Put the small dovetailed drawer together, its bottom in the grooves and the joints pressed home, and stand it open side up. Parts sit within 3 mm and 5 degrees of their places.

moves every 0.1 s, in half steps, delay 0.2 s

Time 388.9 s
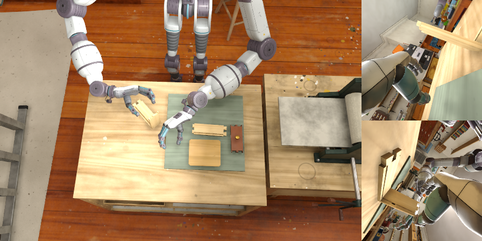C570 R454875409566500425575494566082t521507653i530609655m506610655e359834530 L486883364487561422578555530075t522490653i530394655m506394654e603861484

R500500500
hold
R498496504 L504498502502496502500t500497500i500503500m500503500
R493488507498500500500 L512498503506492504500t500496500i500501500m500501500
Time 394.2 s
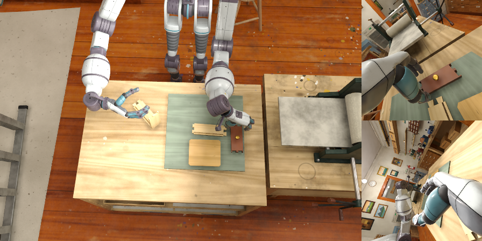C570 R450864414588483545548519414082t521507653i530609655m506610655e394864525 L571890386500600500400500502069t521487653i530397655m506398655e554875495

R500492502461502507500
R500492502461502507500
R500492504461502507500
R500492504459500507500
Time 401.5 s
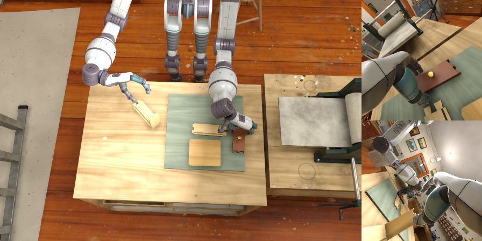C570 R450857418563557448575437521082t521507653i530609655m506610655e408874541 L575900385500600500400500509077t521491653i530393655m506393655e557876498

hold
L500500500t500496500i500503500m500504500
L500498500t500494500i500504500m500505500
Li500504500m500505500
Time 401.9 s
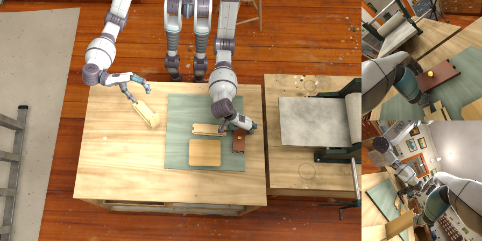C570 R450857418563557448575437521082t521507653i530609655m506610655e408874541 L575900385499600500400499509077t521491653i530393655m506393655e557877498

L500498500t500495500i500504500m500505500
Lt500496500i500505500m500505500
Lt500496500m500505500
Lt500496500i500505500m500505500
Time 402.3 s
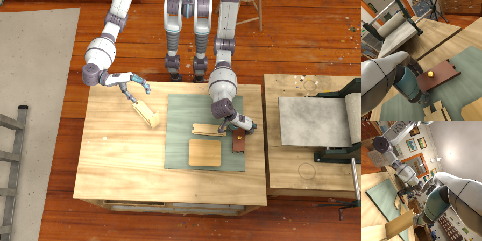C570 R450857418563557448575437521082t521507653i530609655m506610655e408874541 L575900385500600500400500509066t521485653i530398655m506399655e557877498

Lt500501500i500505500m500505500
Li500505500m500505500
Li500506500m500500499
Li500506500m500499500
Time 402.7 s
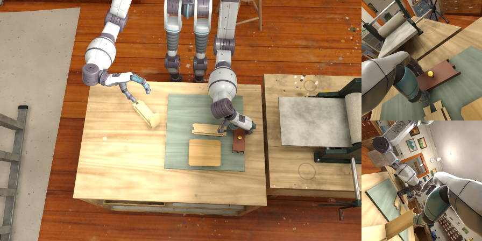C570 R450857418563557448575437521082t521507653i530609655m506610655e408874541 L575900385500600500400500509059t521483653i530404655m506405655e557876498

Lt500493499i500504499m500503499
L500498500t501476497i500513497m500509498
L500494500t503462493i500521495m500513497
L500486500t503459491i500525494m500513497
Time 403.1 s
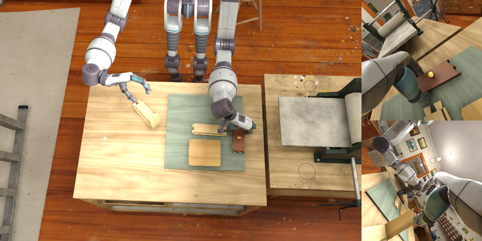C570 R450857418563557448575437521082t521507653i530609655m506610655e408874541 L575900385500600500400500509057t521484653i530408655m506406654e557876498

L500482500t504459490i499527493m500515497
L500478500
L500474500t504459489m500515496
L500472500
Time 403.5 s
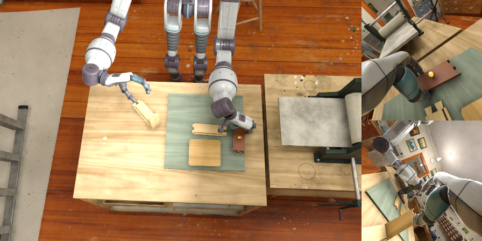C570 R450857418563557448575437521082t521507653i530609655m506610655e408874541 L575897385500600500400500509053t521482653i530408655m506408654e557876497

L500480500
hold
hold
hold
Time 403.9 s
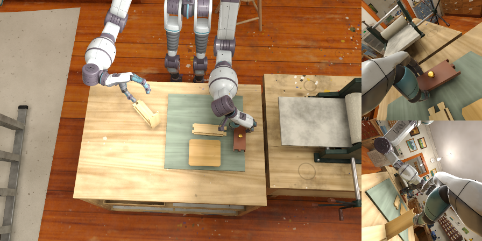C570 R450857418563557448575437521082t521507653i530609655m506610655e408874541 L575893385500600500400500509053t522481653i529408655m505408654e557876496

R493500493500500502500 L498484500
R479502482500502502500 L494468503502504498500
R461506463498504504500 L479452510505512492500t502459490m501515496
R444510447498506504500 L462448521507522485500e518502501
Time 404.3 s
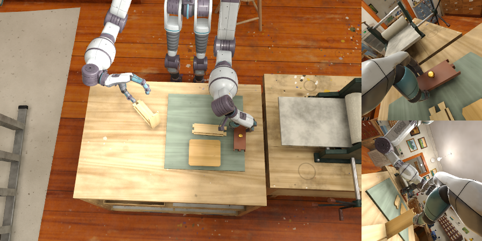C570 R448857416563557447575438521082t521507653i530609655m506610655e407874539 L575889385500600500400500510053t522481653i529408655m505408654e557875495

R433510438498508506500 L447452530510528481500e511504509
R429510436498508506500 L439460535512530481500e491508517
R429508434495508508500 L433466537514532481500e474508522
R429510434497508508500 L433468539514532479500e472508524
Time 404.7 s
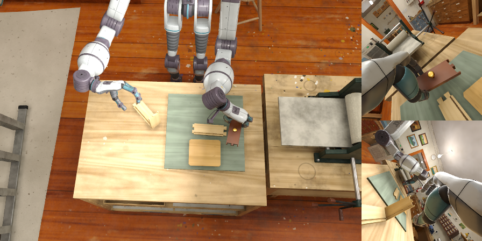C570 R435860404558558443578440519082t521507653i530609655m506610655e402870530 L566879391513599505405511528053t522482653i529408655m505408654e559876497

R429510432497510508500 L433470539514532479500e478508526
R431512434497510508500 L432472541512530479500e482508525
R437510439497510508500 L432474541512530479500e486508523
R442508447498508506500 L430474540514532481500e488506521
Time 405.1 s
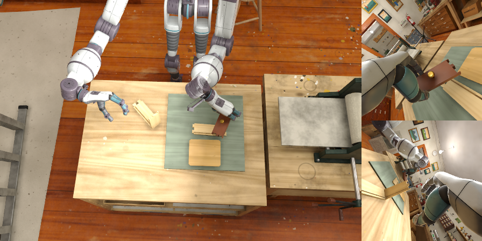C570 R420862390553559439581444516082t521507653i530609655m506610655e397864518 L552873400531595509417522551053t521482653i529408655m505408654e554878503

R459504463498506504500 L431474538514532481500e489504517
R476502478 L431476538512530481500e484504519
L429480538514530479500e476506522
R498500500500502502500 L427478536514532479500
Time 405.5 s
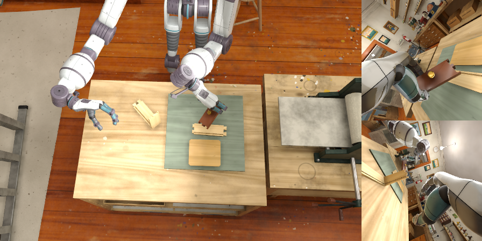C570 R410863381549560437583446514082t521507653i530609655m506610655e395860511 L538867408547588508435528571053t521482653i529408655m505408654e552879507

L425480534512532479500
L425482532512530481500
L425484528514530481500
L424484526514530481500
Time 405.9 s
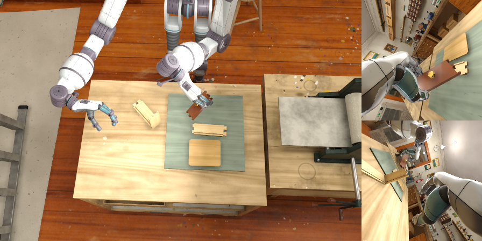C570 R410863381548560436584447513082t521507653i530609655m506610655e395860511 L523863416561579502458530586053t521482653i529408655m505408654e549880510

L422488524512530479500e489496489
R500500500 L420488524510530477500e493494481
L420490520510530475500t501459489e497490468
L420492518508528475500e493488465
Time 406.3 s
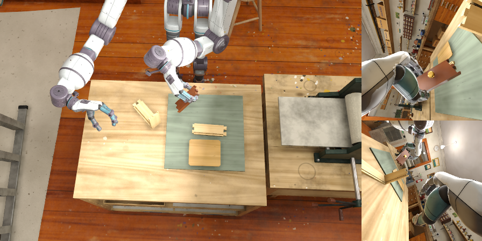C570 R410863381548560436584447513082t521507653i530609655m506610655e395860511 L507859421573568493483527595053t522482653i529408655m506408654e546879508

L420496516508526475500e489486463
L419496513508526475500e485484461
L419498509508526475500e483482459
L419500509508528475500e481480456
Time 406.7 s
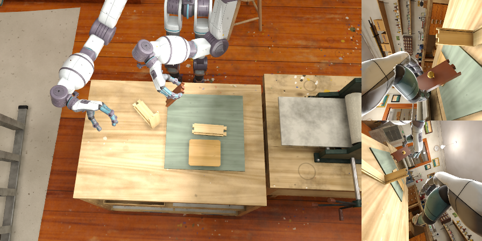C570 R410863381548560436584447513082t521507653i530609655m506610655e395860511 L491857424583553481508523597053t520482653i529408655m506408655e544876500

L419500507508528475500e482476454
L419500503506528474500e480474450
L422502502506526474500e478470446
L422506502508526473500e476466444
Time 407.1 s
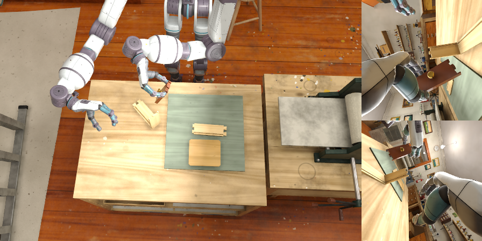C570 R410863381548560436584447513082t521507653i530609655m506610655e395860511 L473856425586537465532514594053t520482653i529408655m506408655e540871490

L422504502508528473500e475460442
L422504502508528475500e472458444
L424508502508526475500e469468461
L424510502508526475500e466478479
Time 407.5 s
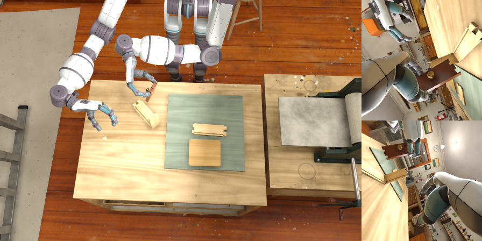C570 R410863381548560436584447513082t521507653i530609655m506610655e395860511 L457857425584521450551501586053t520482653i529408655m506408655e535863478

L421512504510528475500e465484491
L424516502510528475500e468486493
L434528501508528475500e476488496
L446542500508526477500e488496501
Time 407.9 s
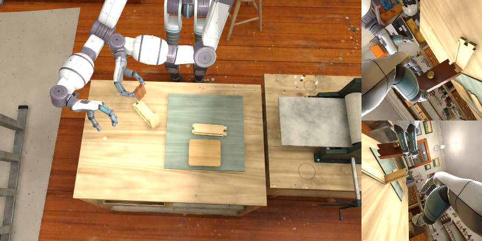C570 R410863381548560436584447513082t521507653i530609655m506610655e395860511 L440859426575507435566485574053t520481653i529408655m506408655e527859475

L466550501505518484500e499512518
L486552501505510492500e504518522
L498540500502506498500
L500522498
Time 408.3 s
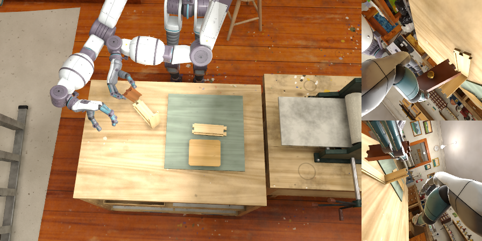C570 R410864381548560436584447513082t521507653i530609655m506610655e395860511 L432868426567500426572473564053t520481653i529408655m506408655e525860478

hold
L500504500
Lt503459489m501516495
hold
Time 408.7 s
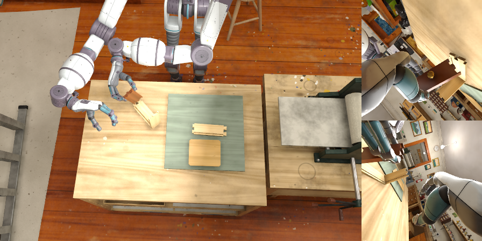C570 R410863381548560436584447513082t521507653i530609655m506610655e395860511 L431871426566501425573474563053t520481653i529408655m506408655e526861479

L498500498
L491508493498498502500
L481514490496498504500
L485518493
L494516498
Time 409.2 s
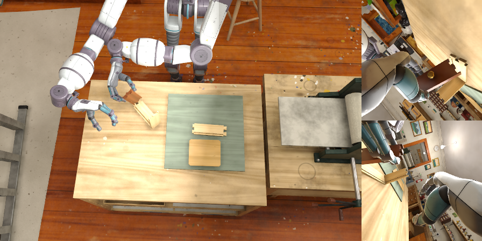C570 R410863381548560436584447513082t521507653i530609655m506610655e395860511 L430873425567501425572476565053t520481653i529408655m506408655e523861480

L500512500
L502510500
L504506498
L506502498
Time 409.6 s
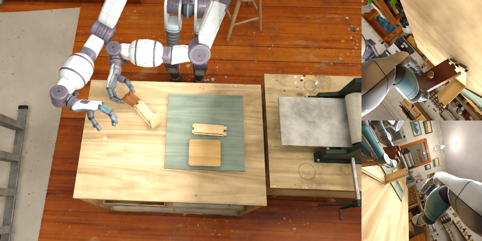C570 R410863381548560436584447513082t521507653i530609655m506610655e395860511 L429876424567500425572476565053t520481653i529408655m506408655e523861481

L506500498
L506500500500500502500
L509500507496500506500
L515500511489500511500
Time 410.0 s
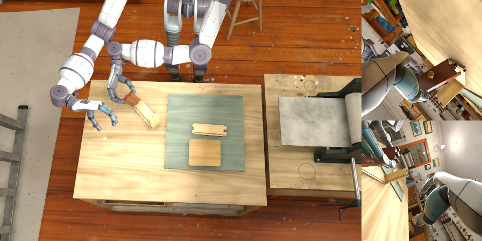C570 R410863381548560436584447513082t521507653i530609655m506610655e395860511 L430876424566501425573477564053t520481653i529408655m506408655e524862480

L517502513487500513500t504459489
L517502513487500515500
L515504513487502513500
L515504511489502511500
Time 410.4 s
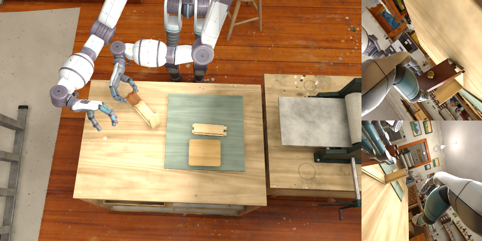C570 R410863381548560436584447513082t521507653i530609655m506610655e395860511 L433876427566501425574489566053t521482653i529408655m506408655e528863481

L511504509489502509500
L509504507491500509500
hold
hold
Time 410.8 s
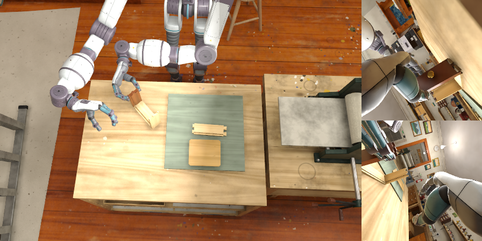C570 R410863381548560436584447513082t521507653i530609655m506610655e395860511 L436877429565501424576500565053t521482653i529408655m506408655e532865482

hold
hold
L500504500498500498500
L498506502
L498508502498502498500
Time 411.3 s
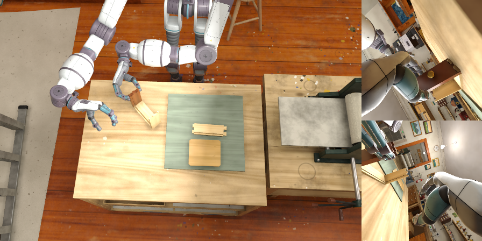C570 R410863381548560436584447513082t521507653i530609655m506610655e395860511 L436877429565501424576501565053t521482653i529408655m506408655e532865482

L500508502
L502508500
hold
L502502500
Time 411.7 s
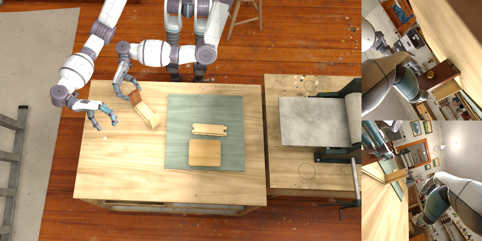C570 R410863381548560436584447513082t521507653i530609655m506610655e395860511 L435878429565499424576501565053t520481653i529408654m506407655e532865482

L502498500
L500496498
L500494498e499494492
hold
L500496500
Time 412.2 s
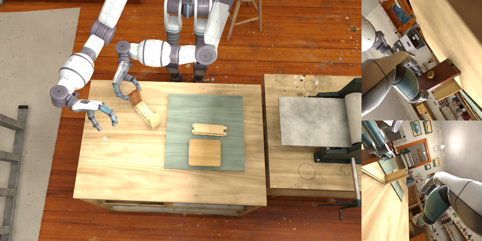C570 R410864381548560436584447513082t521507653i530609655m506610655e395860511 L435878429565499424576500565053t521482653i529408655m506408655e532865482

hold
hold
hold
L500502500
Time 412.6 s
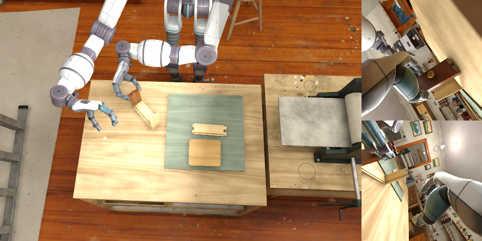C570 R410863381548560436584447513082t521507653i530609655m506610655e395860511 L435877429565500424576500565053t521482653i529408655m506408655e532865481

L500504500
L500504500
L500504500
hold
hold
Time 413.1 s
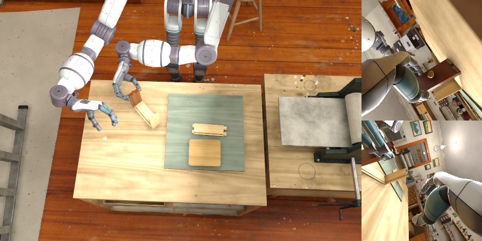C570 R410863381548560436584447513082t521507653i530609655m506610655e395860511 L435878429565499424576500565053t521482653i529408655m506408655e532865482

Lt503469494i500520496m500512497
Lt501489499i500507499m500504499
Lt500501500i500499500m501500500
Lm500499500
Li500499500
Lt501500500m500499500
Lt501502500i500498500m500497500
Lt501505500i500494500m500493500
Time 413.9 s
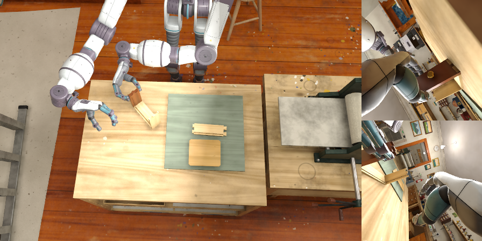C570 R410863381548560436584447513082t521507653i530609655m506610655e395860511 L435878429565499424576500565059t521484653i529405655m506405655e532865482

Lt500507500i501489500m500491500
Lt500507500i501489500m500490500
Lt500506500i500491500m500491500
Li500495500
hold
